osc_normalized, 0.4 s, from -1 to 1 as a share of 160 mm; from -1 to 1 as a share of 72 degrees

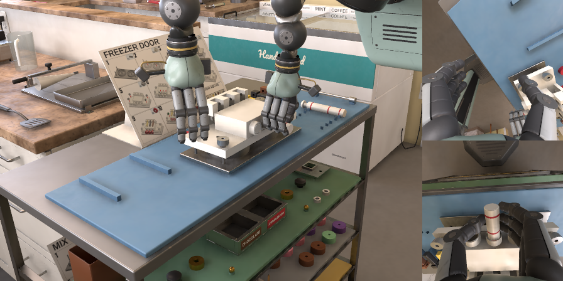R 368 -7 102, 6 0 -100, -1 100 0, 22, tips 0 -21 145, 23 19 147, 0 19 147, -23 19 146. L 403 301 202, 1 0 -100, 82 -58 1, 98, tips 0 59 145, 23 -58 147, 0 -57 147, -23 -58 147. Base. Camera -231 930 566, 61 -67 -42, -75 -66 -4

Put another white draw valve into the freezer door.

[0.028, -0.004, 0.001, 0.000, 0.000, 0.000, 0.89, 0.000, 0.000, -0.004, 0.000, 0.000, 0.000, 0.000, 0.006, 0.004, 0.000, 0.000, 0.000, 0.000, 0.000, 0.000, 0.000, 0.000, 0.000, -0.57, 0.000, 0.000, 0.000, 0.000, 0.000, 0.000, 0.000, 0.000, 0.000, 0.000, 0.000, 0.000, 0.000, 0.000, 0.000]
